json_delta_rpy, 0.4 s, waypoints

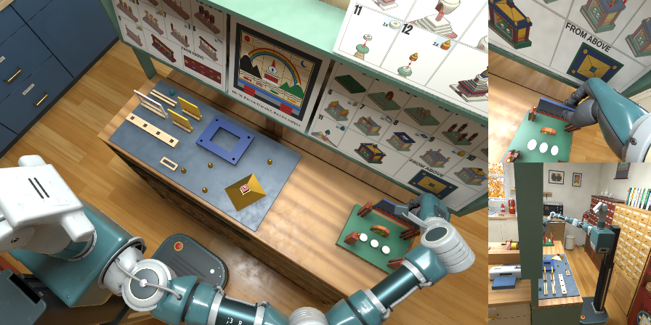R 569 -576 206, 4 20 -98, 100 -6 3, 1, tips 15 36 124, 23 50 126, 6 53 125, -10 43 56, -22 42 50. Base. Camera 183 -367 1027, 30 26 -92, 57 -82 -5

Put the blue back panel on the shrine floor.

{"arm": {"position": {"x": 0.3, "y": -0.5, "z": -36.2}, "grip": 0.00, "thumb": {"thumb_x": 2.7, "thumb_y": 11.0, "thumb_z": -3.2}, "index": {"index_x": -0.2, "index_y": -1.5, "index_z": -1.9}, "middle": {"middle_x": 0.1, "middle_y": -4.0, "middle_z": -2.1}, "ring": {"ring_x": -0.1, "ring_y": 0.3, "ring_z": -0.2}, "little": {"little_x": 0.4, "little_y": 0.0, "little_z": 0.0}}}
